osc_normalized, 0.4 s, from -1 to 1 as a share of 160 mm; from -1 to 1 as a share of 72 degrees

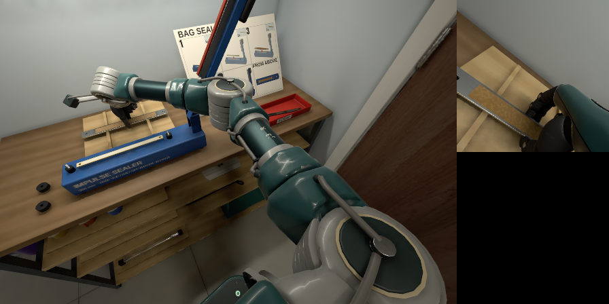R 756 -82 29, 2 0 -100, 99 -16 2, 28, tips 15 24 124, 23 67 125, 6 67 125, -10 40 61, -21 40 55. Base. Camera 116 -50 477, 51 -40 -77, -62 -79 0

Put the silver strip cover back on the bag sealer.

[0.001, -0.001, 0.072, 0.000, 0.000, 0.000, 0.74, 0.000, 0.000, 0.000, 0.000, 0.000, 0.000, 0.000, 0.000, 0.000, 0.001, 0.003, -0.020, -0.004, 0.002, -0.014, 0.000, 0.000, 0.000]
